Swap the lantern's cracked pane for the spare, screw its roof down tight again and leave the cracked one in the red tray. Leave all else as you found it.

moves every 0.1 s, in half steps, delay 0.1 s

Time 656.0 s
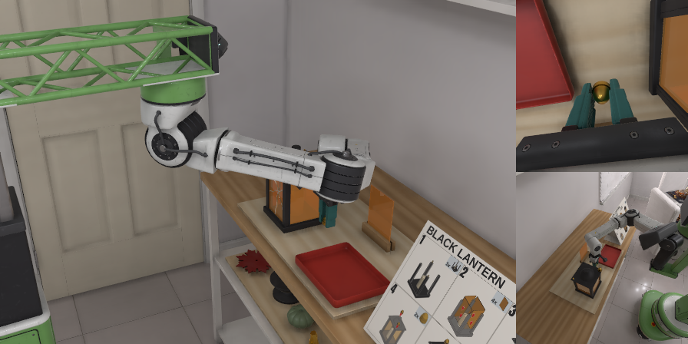C526 R548719614500600500460500592024e543638534

R500550500
R500530500
R500520500500500500500
R500510500
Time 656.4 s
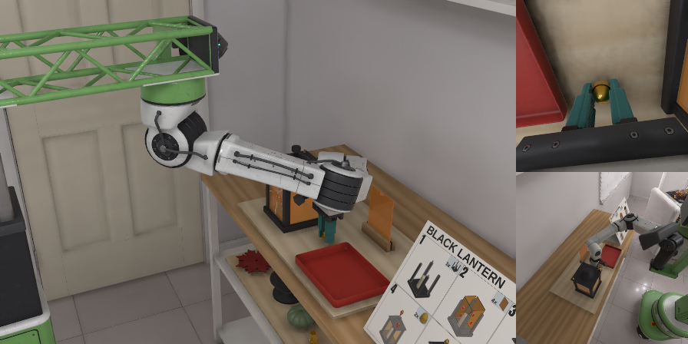C526 R548729614500600500460500591024e542645536

hold
hold
R498500500500500500518
hold
hold
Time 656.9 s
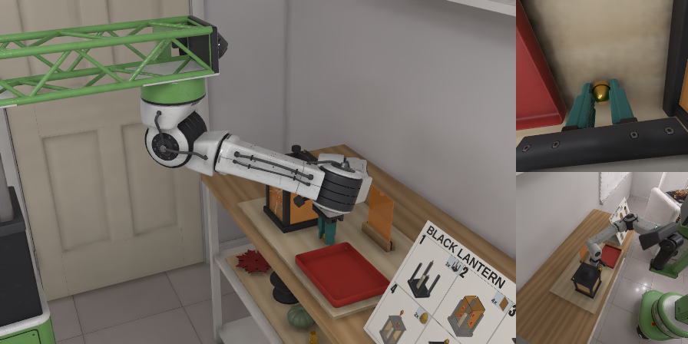C526 R548730614500600500460500592025e542646536

hold
hold
hold
R500496500
R500476500
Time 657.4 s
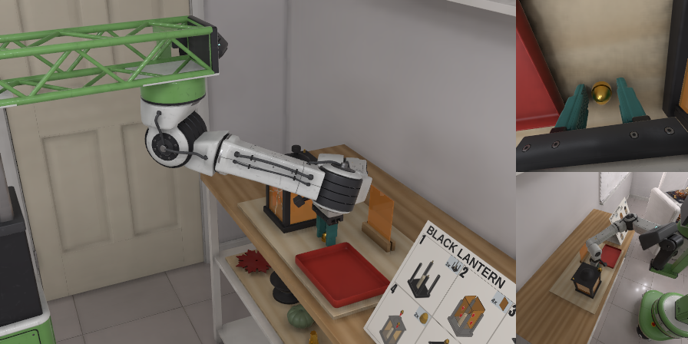C526 R548730614500600500460500591042e542646536

R500452500
R502426500
R500406500502504500500
R502396502507524491500e503446477
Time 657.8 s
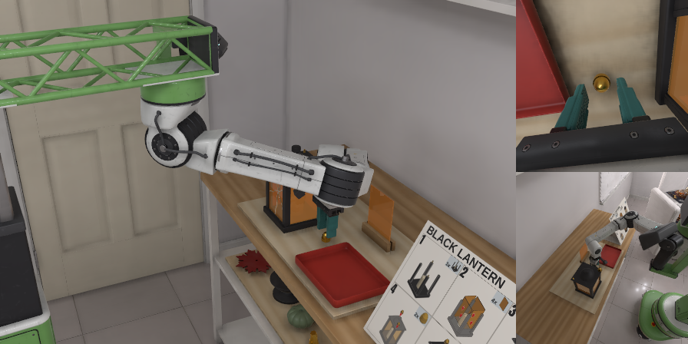C526 R548718614500600500460500592042e543637534

R504396501512544484500e498452470
R506406503518558482500
R506414503522564481500
R504422503524568485500
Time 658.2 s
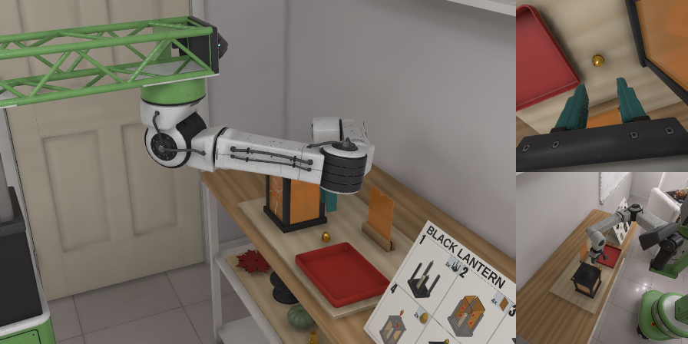C526 R549699615511599507486494599042e543630529

R506424503527572488500
R504426503528576496500e495486480
R502424502529580502500e496490486
R500426502527582509500
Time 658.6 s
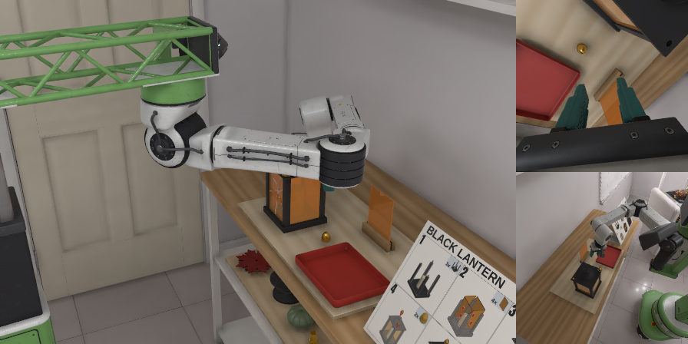C526 R550683616525595516536475590042e541624524

R496426502524582513500
R489430505524584517500
R477434511524584517500
R462444517521582520500
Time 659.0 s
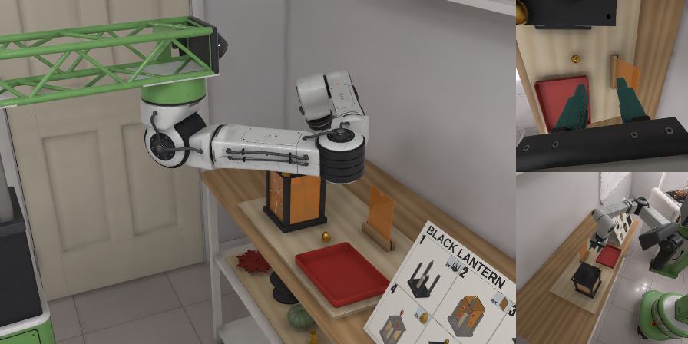C526 R549665616527594518586468539042e542619525

R448458523517580524500
R439474528512576529500
R433488529506574531500
R429502529498570531500
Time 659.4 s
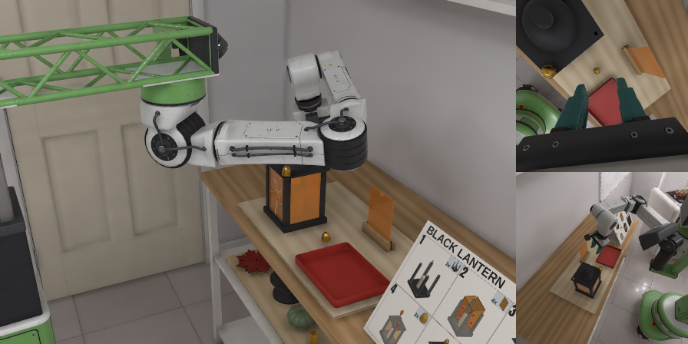C526 R539658621521597515597481488042e544616532

R425514530492566529500e509476569
R431534527489562526500e506484564
R442550520488554520500
R465552513491534511500
